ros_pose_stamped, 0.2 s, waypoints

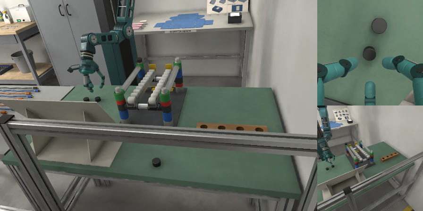R 107 -473 86, 1 1 -100, -26 96 1, 44, tips 0 -31 152, 27 15 153, -26 15 153. Base. Camera 1073 -1198 664, -51 67 -54, 83 55 -11
pose: {position: {x: 0.1073, y: -0.4732, z: 0.0859}, orientation: {x: -0.132, y: 0.991, z: 0.006, w: 0.004}}
gripper: {position: 0.0443}
thumb: {thumb_x: 0.0000, thumb_y: -0.0306, thumb_z: 0.1523}
index: {index_x: 0.0266, index_y: 0.0153, index_z: 0.1526}
middle: {middle_x: -0.0261, middle_y: 0.0151, middle_z: 0.1525}
base: {forward: 0.0000, left: 0.0000, turn_left: 0.000}

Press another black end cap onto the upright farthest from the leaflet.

pose: {position: {x: 0.1061, y: -0.4752, z: 0.0755}, orientation: {x: -0.128, y: 0.992, z: 0.000, w: 0.001}}
gripper: {position: 0.0444}
thumb: {thumb_x: 0.0000, thumb_y: -0.0308, thumb_z: 0.1524}
index: {index_x: 0.0265, index_y: 0.0154, index_z: 0.1528}
middle: {middle_x: -0.0257, middle_y: 0.0148, middle_z: 0.1520}
